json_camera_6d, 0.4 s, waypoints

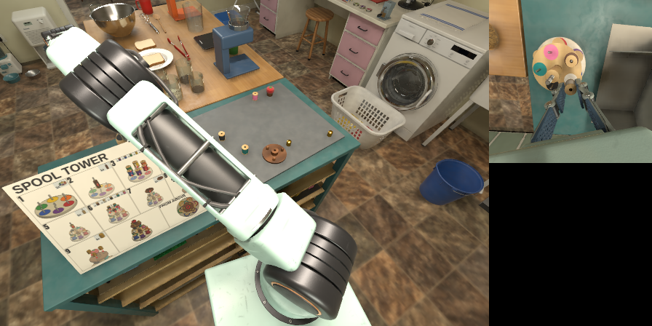R -398 -103 732, 1 58 81, 76 52 -38, 25. Base. Head -18 54. Camera 696, 0 -58 -81
{"arm": {"position": [-0.398, -0.103, 0.732], "rotation": [0.650, -0.619, 0.441, 0.760, 0.525, -0.384], "gripper": 0.025}, "base": [0.000, 0.000, 0.000], "head": [-0.306, 0.949]}

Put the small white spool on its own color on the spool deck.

{"arm": {"position": [-0.397, -0.093, 0.746], "rotation": [0.650, -0.618, 0.441, 0.760, 0.524, -0.385], "gripper": 0.017}, "base": [0.000, 0.000, 0.000], "head": [-0.306, 0.948]}
